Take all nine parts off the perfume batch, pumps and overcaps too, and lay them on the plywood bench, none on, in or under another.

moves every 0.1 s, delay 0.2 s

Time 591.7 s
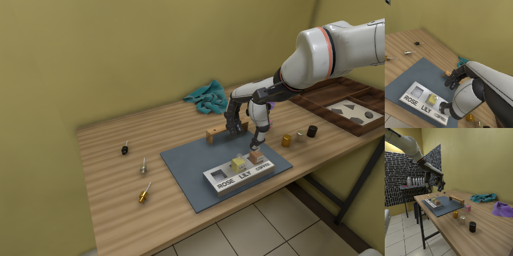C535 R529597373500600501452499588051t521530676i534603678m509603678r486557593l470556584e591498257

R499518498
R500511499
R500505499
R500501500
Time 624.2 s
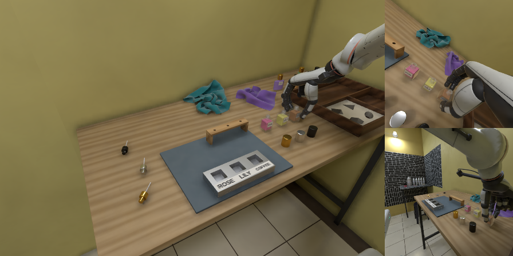C535 R595619442499600500452500588048t521532677i534602678m509601678r485559583l469558575e593510324

Rr500499507
hold
Rl501500502
hold
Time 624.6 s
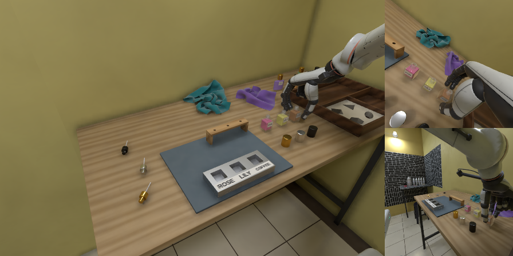C535 R595619442499600500452500588054t521529677i534604678m509604678r486557592l469556583e593510324

hold
R500495499t500498500i500502500m500503500
R500490499
R501484499t500494500i500506500m500506500
R500481498t500498500i500502500m499501500
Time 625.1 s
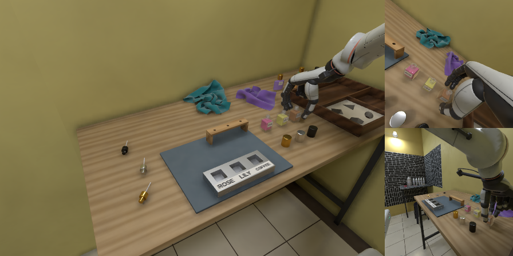C535 R595618442499600500452500588056t521528677i534605678m509606678r486557594l470556585e593510324

R500480499t500494500i500506500m499506500
R501479499t500498500i500501500m500501500
R500479499t500493500i500507500m500507500
R500480499t500498500i500501500m500501500
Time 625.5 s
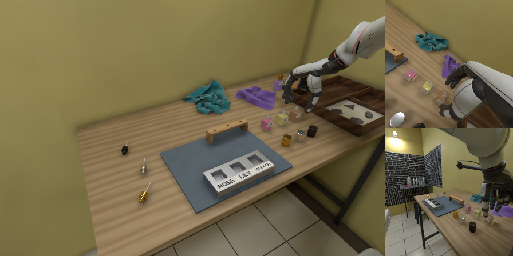C535 R595610442499600500453500588067t521523677i534611678m509611678r486557594l470556585e593508321

R499480499t500494500i500506500m500506500
R500480499t500498500i500502500m500502500
R501481498t500493500i500507500m500507500
R502482497t500498500i500502500m500502500
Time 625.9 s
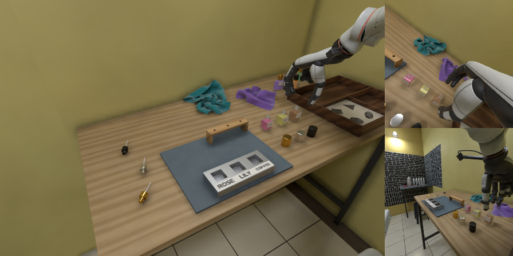C535 R595601442499600500453500588077t521517677i534616678m509616678r486557594l470556585e592507319

R502481496t500493500i500506500m500506500
R502482494t500497500i500502500m500502500
R503482492t500493500i500507500m500507500
R503483491t500497500i500503500m500503500
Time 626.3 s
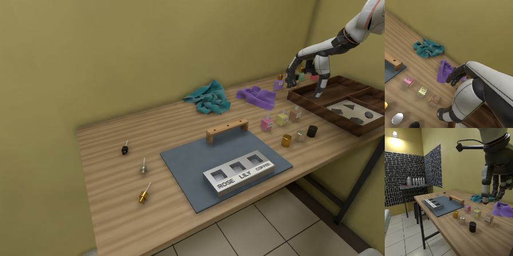C535 R596594441499600500453500588088t521512677i534621678m509621678r486557594l470556585e592505317

R504484490t500493500i500507500m500507500
R504485489t500497500i500503500m500503500
R506484488t500492500i500507500m500508500
R506484488t500496500i500503500m500503500
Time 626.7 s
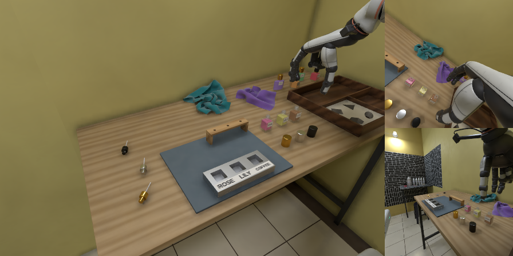C535 R598587437499600500453499588101t521505677i534628678m509628678r486557594l470556585e591503312

R505484488t501492500i500508500m500507500
R504484489t501497500i500504500m500504500
R505484488t500492500i500508500m500508500
R506484488t500496500i499504500m500504500
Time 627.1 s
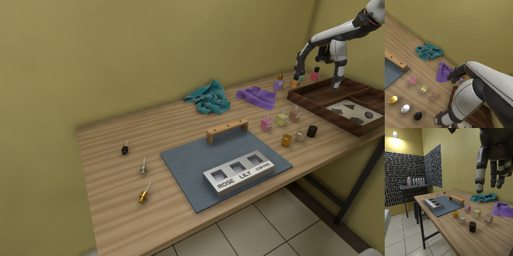C535 R600580432499600500453499588116t521497677i534635679m509635678r486557594l470556585e591501308

R506484488t500493499i499507499m500508500
R505482488t500497500i500503500m500504500
R505483489t500494499i500505500m500507500
R505484490t500498500i500502500m500502500
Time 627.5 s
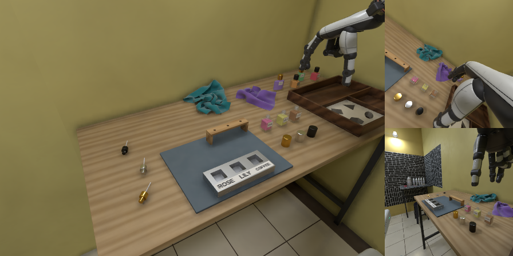C535 R602573427499600500453499588131t521490677i533643678m509643678r486557594l470556585e590500303

R505488492t500496499i500503499m500504500
R503493494
hold
hold
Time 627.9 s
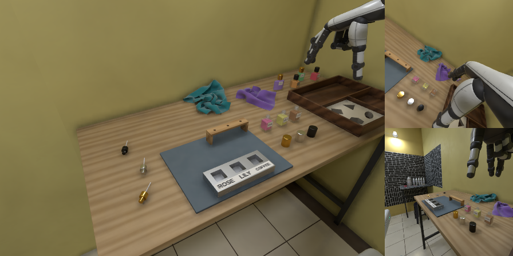C535 R605567423499600500453499588136t521485675i534645678m509648678r486557594l470556585e590499299

R499499499
hold
hold
hold
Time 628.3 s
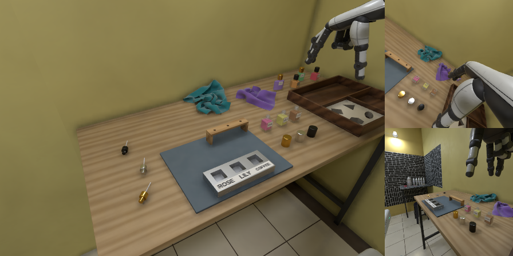C535 R604567423499600500453500588136t521484675i533645678m509649678r486557594l470556585e590499299

hold
hold
hold
hold
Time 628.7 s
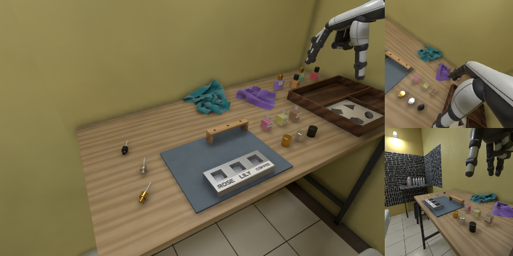C535 R604567423499600500452500588136t521484675i533645678m509649678r486557594l470556585e590499299

hold
hold
hold
hold
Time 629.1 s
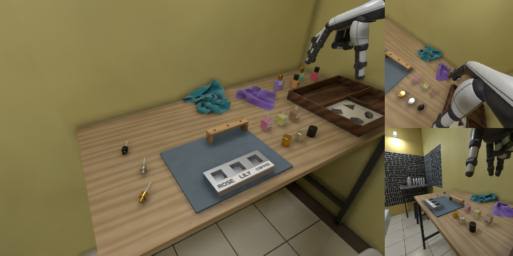C535 R604567423499600500452500588136t521484675i533645678m509649678r486557594l470556585e590499299

done
